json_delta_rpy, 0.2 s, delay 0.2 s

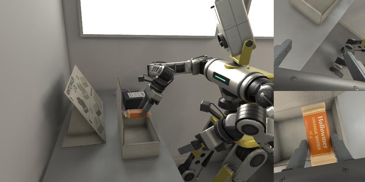R 472 -40 129, 48 -2 -87, -4 -100 0, 49. L 374 270 167, 26 -59 -77, -92 -40 0, 110. Base. Camera 675 694 551, -21 -90 -39, -98 22 3

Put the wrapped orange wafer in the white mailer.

{"right": {"position": {"x": 5.4, "y": -3.6, "z": -25.2}, "grip": 0.40}}
